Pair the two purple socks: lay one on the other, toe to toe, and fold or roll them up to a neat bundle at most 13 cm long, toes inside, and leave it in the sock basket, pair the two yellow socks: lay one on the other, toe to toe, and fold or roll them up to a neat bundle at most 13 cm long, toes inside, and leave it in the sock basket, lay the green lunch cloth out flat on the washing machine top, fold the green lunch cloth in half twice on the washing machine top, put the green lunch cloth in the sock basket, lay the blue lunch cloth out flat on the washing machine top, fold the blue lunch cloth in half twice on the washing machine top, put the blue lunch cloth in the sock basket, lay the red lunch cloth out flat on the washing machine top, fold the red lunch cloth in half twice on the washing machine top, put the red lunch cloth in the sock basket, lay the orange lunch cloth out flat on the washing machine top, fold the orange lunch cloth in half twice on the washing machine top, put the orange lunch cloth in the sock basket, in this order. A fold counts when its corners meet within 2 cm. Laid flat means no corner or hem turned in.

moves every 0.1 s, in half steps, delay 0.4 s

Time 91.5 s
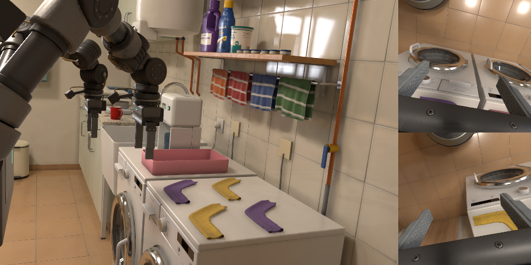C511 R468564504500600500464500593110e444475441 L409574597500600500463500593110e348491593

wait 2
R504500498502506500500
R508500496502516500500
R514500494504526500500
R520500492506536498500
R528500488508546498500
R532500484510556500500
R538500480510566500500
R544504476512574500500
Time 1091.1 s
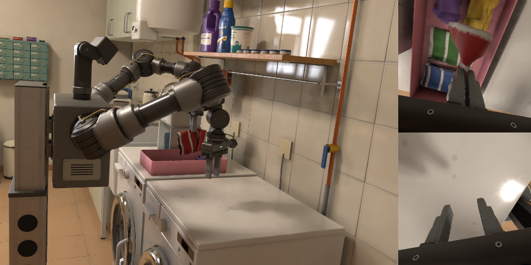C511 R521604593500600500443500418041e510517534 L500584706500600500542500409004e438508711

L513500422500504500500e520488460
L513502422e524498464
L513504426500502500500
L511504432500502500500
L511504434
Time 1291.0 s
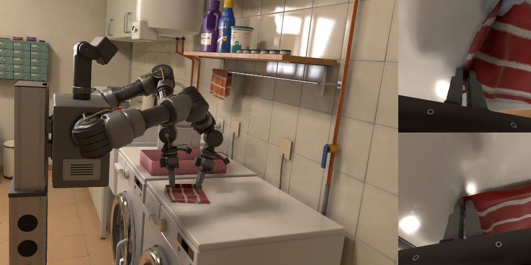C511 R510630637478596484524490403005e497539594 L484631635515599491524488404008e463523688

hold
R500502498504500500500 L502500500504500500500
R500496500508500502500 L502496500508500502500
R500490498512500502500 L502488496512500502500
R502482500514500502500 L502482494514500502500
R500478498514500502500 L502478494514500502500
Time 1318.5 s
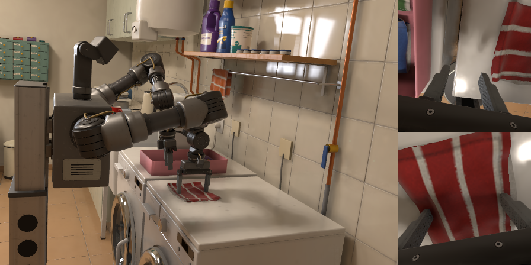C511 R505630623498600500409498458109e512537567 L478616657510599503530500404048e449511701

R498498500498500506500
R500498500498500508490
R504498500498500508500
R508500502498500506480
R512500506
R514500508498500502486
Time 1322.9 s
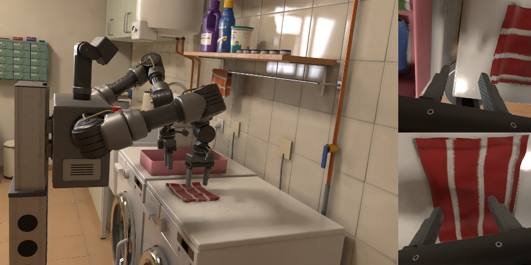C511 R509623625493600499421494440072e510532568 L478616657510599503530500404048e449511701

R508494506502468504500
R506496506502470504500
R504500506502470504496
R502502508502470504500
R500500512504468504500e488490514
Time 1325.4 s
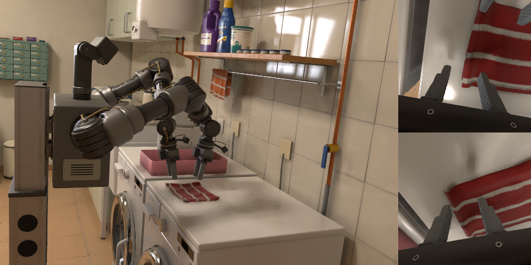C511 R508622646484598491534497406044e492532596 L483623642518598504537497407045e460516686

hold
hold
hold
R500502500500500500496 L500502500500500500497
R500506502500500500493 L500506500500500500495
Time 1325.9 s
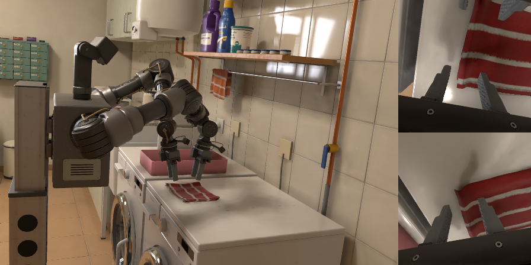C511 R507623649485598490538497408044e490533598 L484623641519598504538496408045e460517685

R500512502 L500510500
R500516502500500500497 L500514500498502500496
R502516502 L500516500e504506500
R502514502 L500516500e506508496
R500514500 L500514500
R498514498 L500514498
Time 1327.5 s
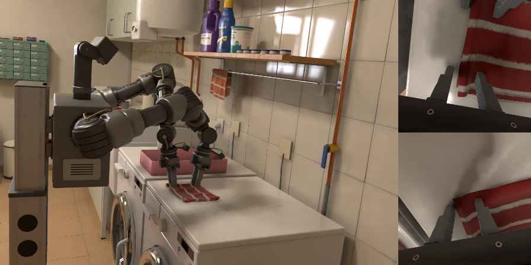C511 R508630650485598490538497407034e492540600 L484630641519598503537496407036e464522685

R500502498498500500495 L502500498500498498495
R502502496498500500490 L502500494498498498490
R502502494 L502500494
R502502494498500498493 L502502494498500500494
R502502494 L504502494498502500500
R502502494498500498496 L504500494496502498493
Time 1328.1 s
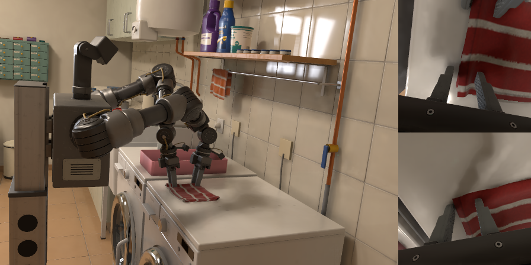C511 R508630649485598489538496407024e491540600 L484630640520598503538495408026e464522684

R504502494498500500500 L502500494496500498500
R504502494496500500496 L502502494496500498497
R502502494494500498500 L502502494494500498500
R502502494494500496497e490508512 L502500494494500498496
R504502496494500496500e496524510 L502502494
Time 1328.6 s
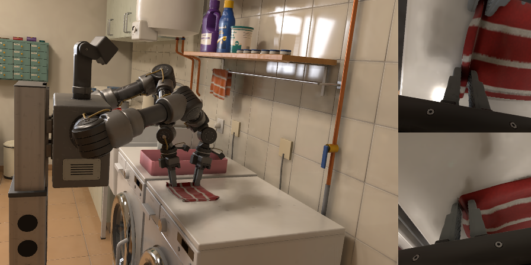C511 R508631648487598488538494408013e491539600 L485630639521598500537492408013e464523685

R504502494e500536512 L504502494
R502502492496500500500e500526508 L504502492
R502502492e500512504 L504502492
R502502496498500500490 L502502496500500500490
hold
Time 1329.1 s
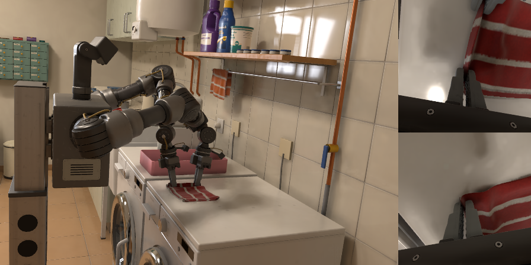C511 R509631647489598484537489408006e490543603 L485630637522597497537488408006e463524687

hold
hold
hold
R500498500502500500500 L502498498
R502492500504502502500 L502494498502502500500
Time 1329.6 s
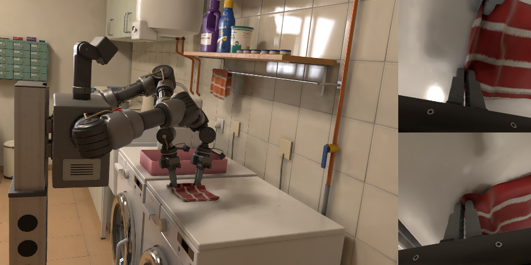C511 R509630646488598482537488408005e490545603 L486630637522597497537488408005e464524686

R504484500506504502500 L504488498504504502500
R504478500508504502500 L504482498506504504500
R504474500508504504500e514470476 L504476498508504504500
R504472500508502504500 L504474498508504502500
R504470496508502504500 L506476496506502502500
R506470492508500504500 L506476492506500502500
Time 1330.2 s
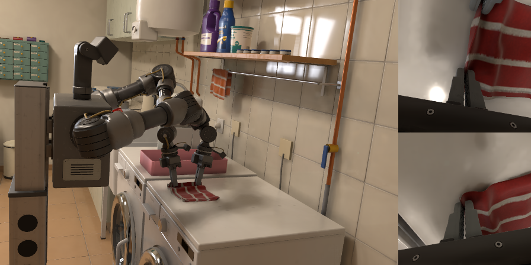C511 R510628646487598486535491407005e492542600 L487628636521598498536491407005e463522685

R510470486508500504500 L508474486
R512470482508500502500 L510474482504500502500
R512472480508500502500 L510474482506500502500
R512474480508500504500 L510478480506500502500
R514478476508500504500 L512480478506500502500
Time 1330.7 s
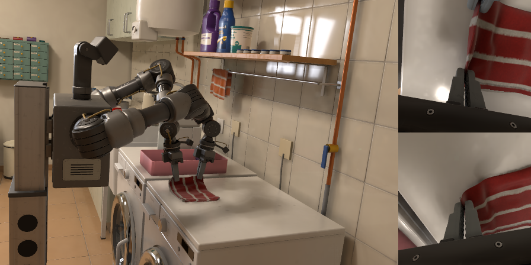C511 R511621644484598493535499406005e496536593 L488622635519598503535496406005e462516680

R516482474508500504500 L514484476506500502500e500484456
R516484470510500504500 L514486474508500504500e500486450
R516486468510500504500 L514488472510500504500
R516488468510500504500 L514488472508500504500
R514492470510500504500 L514492472508500502500
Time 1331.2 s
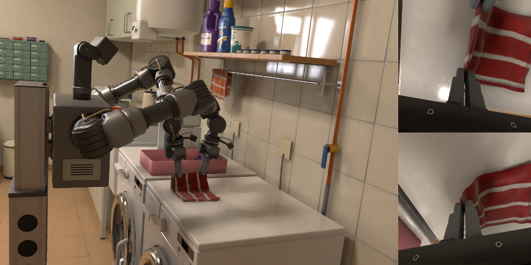C511 R514615639482598499535506406005e503531582 L491616629517598508535502406005e461512671

R514498472510500504500 L512498476506500502500
R514502474512500504500 L512502476506500502500
R514506472514500506500 L512506474504500502500
R514508472516502506500 L512508474504500502500
R512510474516500506500 L510508476504500502500
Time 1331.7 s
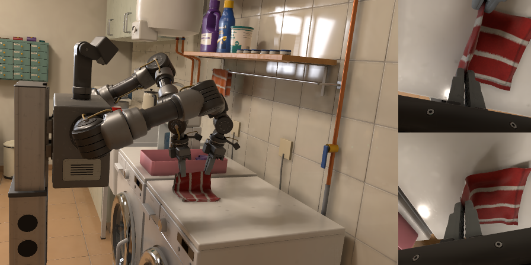C511 R518612631478597508534515407005e509530568 L495614623515598515535509407005e462512659

R512508478514500504500 L510508480
R508506484510500504500 L508506486502500500500
R506504490 L504504492502500500500
R502502496502500502500
R500500498502500500500
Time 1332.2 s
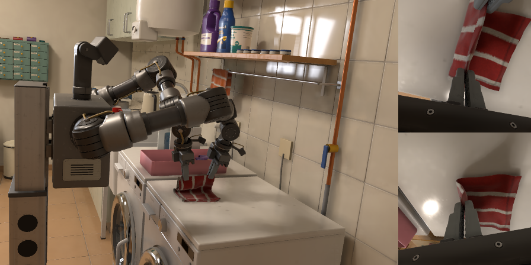C511 R522614624474594520533528410004e515534553 L498616616513597518534513407005e464514651

R500500500
R500500500
hold
L500500500
R498498504498500500500 L498498502
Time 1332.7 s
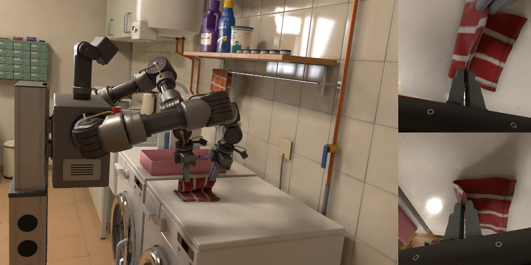C511 R522615623473593523533531411004e516536549 L498616616513597519535514407005e464515649

R496496508494500498500 L496498508498500500500
R494492516490500496500 L492494516496500498500
R490490526484500494500 L490494524494500498500
R488490532482500492500 L488492530494500498500
R486492534482500492500 L486494534492500498500
R486496532484500494500 L486498532492500498500
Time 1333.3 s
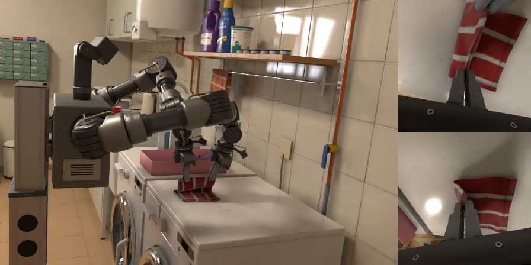C511 R522614624474595520533528410004e515534553 L498616617514597518535512407005e464515651

R486502532486500494500 L486502530492500498500
R488510530488500494500 L486508530494500498500
R488514530488500494500 L486514532494500498500e494500546
R486518530490500496500 L486518532494500498500
R486520530492500498500 L486518530494500498500
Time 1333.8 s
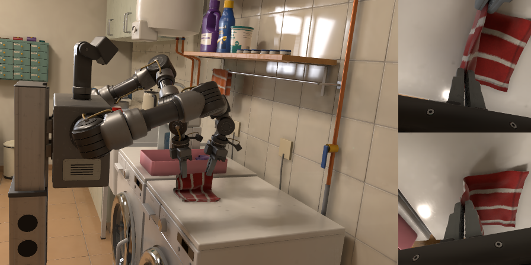C511 R518613632479598506534513407004e508531571 L495615625516598511535505406005e463513664

R488522528494500498500 L488518526
R490522524494500498500 L488518522
R490522522496500498500 L490520518
R490522520496500498500 L490520516
R490524518 L492520516
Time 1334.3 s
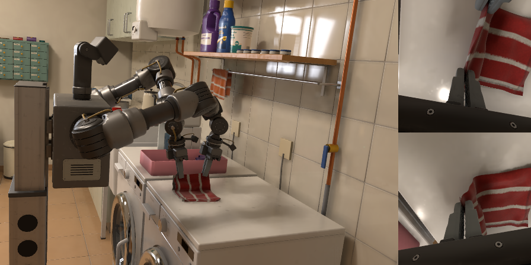C511 R515618640482598498534504406004e502534585 L491619632518598507535500406005e462514674

R492524516498500498500 L494518514
R494522514 L494520512
R496522510 L494520510
R496520508 L496518508
R496518508 L498514508
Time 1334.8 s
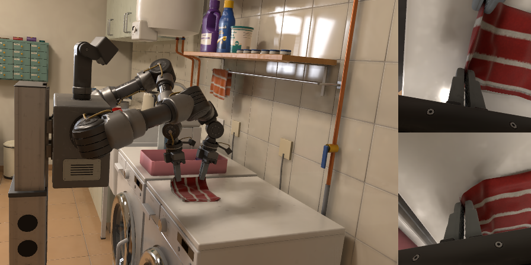C511 R513624645483598495534501406004e498539592 L489624637518598507535500406005e463518678

R498512508500500500510 L498510506500500500510
R498508506500500500504 L496506506500500500505
R498504506500500500511 L496504506500500500512
R496502506 L496502508
R496500508500500500518 L496502508500500500515
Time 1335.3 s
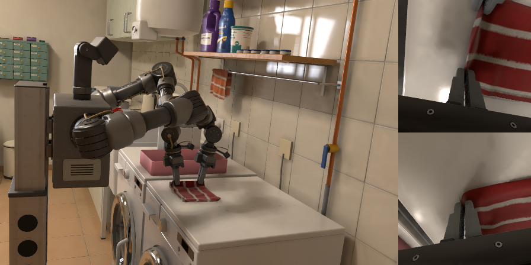C511 R512628647483598495534501406004e497542595 L488628639518598507535500406005e464521680

R496500510 L496500510
R496500512500500500511 L496500512500500500509
R496500510 L496500510
R496496506 L498496506
R500490502 L500490500
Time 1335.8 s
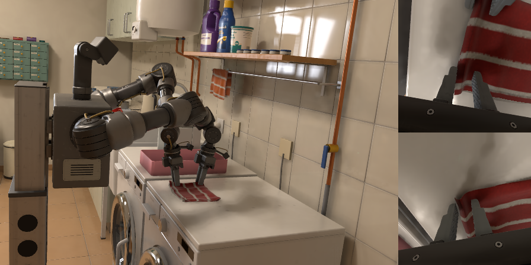C511 R511629649483598495534501406025e496543597 L488629641518598507535500406026e464521681

R502482498500500500503 L502482496e492480496
R502476494 L502476496
R500474494 L500474496500500500504
R500478496 L500478496
R500486498 L500486498
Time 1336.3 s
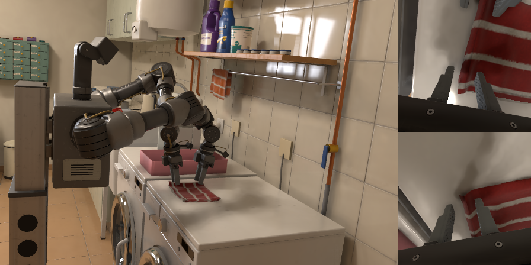C511 R511627651483598495534501406037e493543599 L487627642518598507535500406035e463519683

R502494498 L502492498
hold
hold
hold
hold
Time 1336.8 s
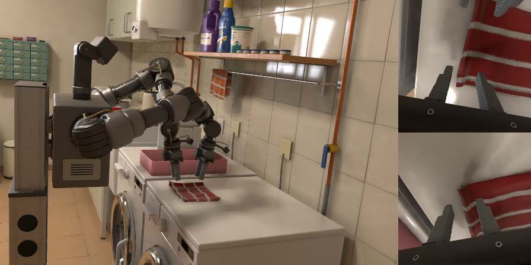C511 R511623650483598495534501406037e493539598 L487623641518598507535500406039e461516683

hold
R502500496498500498500 L500502494498500500500
R504502490496500498500 L500504488494500500500
R506504484494500498500 L500504482490500500500
R508506480492500498500 L500506478488500500497
R508508482492500496500 L500508480490500500500
R506508486494500498500 L500508484492500500500
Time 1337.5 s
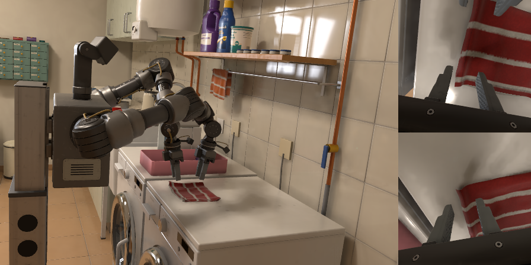C511 R512623649484598493534499406037e493539598 L487623640518598505535498406039e461516683

R504510492 L500508490
R502510496 L500510496
R500512500 L500512498
R500512500 L500512500
R498512502 L500512500
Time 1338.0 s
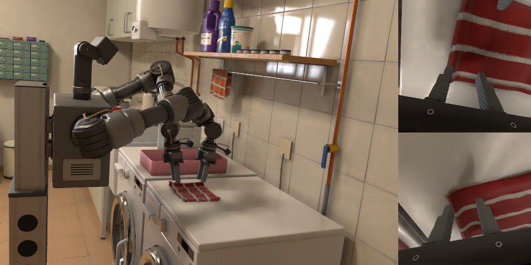C511 R513625645486598488534494406037e493540599 L487625636518598498535492407039e462519685

R498510502 L498510502
R498510504 L498510504
R498510504 L498510506
R498508504 L498508506
R500506504 L498506504
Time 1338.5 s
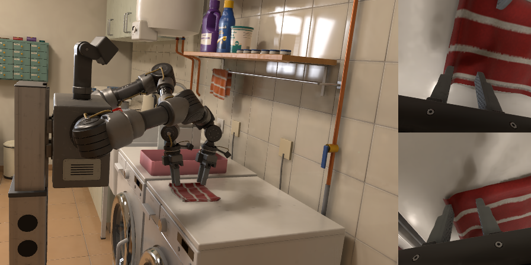C511 R513628645485598488534494406037e493542599 L488628636518598497535491407036e463522685

hold
hold
hold
hold
hold
